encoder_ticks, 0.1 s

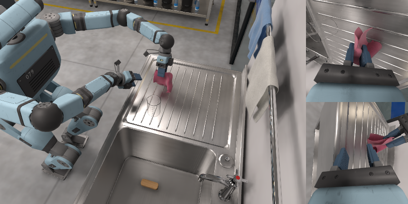R joints 101 9 -113 98 -144 29 9, 595 157 968, 49 70 -53, 59 19 79, 50. L joints 87 36 -80 74 105 -81 33, 729 212 1004, 0 -42 -91, 8 90 -42, 18. Torso joints 217. Camera 944 -663 1831, -19 62 -76, 96 29 0
3199,2150,766,3165,405,2375,2151,50,3035,2452,1133,2887,3244,1124,2420,18,217

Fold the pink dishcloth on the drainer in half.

3162,2161,816,3166,392,2415,2201,40,3045,2445,1131,2872,3253,1094,2425,9,217
